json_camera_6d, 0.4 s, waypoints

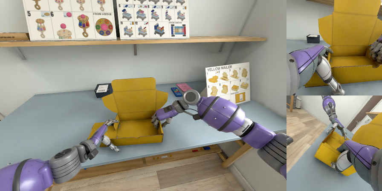R 90 169 515, -14 81 57, -99 -8 -13, 5, tips 15 41 121, 20 60 124, 4 61 123, -13 63 120. L -131 200 487, 60 39 69, 24 74 -63, 96, tips 15 23 117, 24 -117 117, 2 -124 116, -12 -113 118. Base. Head -6 35. Camera 479, 0 -81 -58
{"right": {"position": [0.090, 0.169, 0.515], "rotation": [0.056, 0.579, -0.814, -0.989, -0.082, -0.127], "gripper": 0.005, "thumb": [0.015, 0.041, 0.121], "index": [0.020, 0.060, 0.124], "middle": [0.004, 0.061, 0.123], "ring": [-0.013, 0.063, 0.120]}, "left": {"position": [-0.131, 0.200, 0.487], "rotation": [0.760, -0.547, -0.351, 0.241, 0.739, -0.629], "gripper": 0.096, "thumb": [0.015, 0.023, 0.117], "index": [0.024, -0.117, 0.117], "middle": [0.002, -0.124, 0.116], "ring": [-0.012, -0.113, 0.118]}, "base": [0.000, 0.000, 0.000], "head": [-0.098, 0.619]}

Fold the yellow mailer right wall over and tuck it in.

{"right": {"position": [0.089, 0.167, 0.514], "rotation": [0.057, 0.579, -0.813, -0.988, -0.082, -0.128], "gripper": 0.000, "thumb": [0.020, 0.068, 0.108], "index": [0.020, 0.040, 0.117], "middle": [0.004, 0.053, 0.121], "ring": [-0.012, 0.059, 0.121]}, "left": {"position": [-0.130, 0.203, 0.488], "rotation": [0.757, -0.553, -0.348, 0.240, 0.730, -0.640], "gripper": 0.096, "thumb": [0.015, 0.023, 0.117], "index": [0.021, -0.117, 0.117], "middle": [0.004, -0.118, 0.118], "ring": [-0.012, -0.113, 0.118]}, "base": [0.000, 0.000, 0.000], "head": [-0.099, 0.619]}
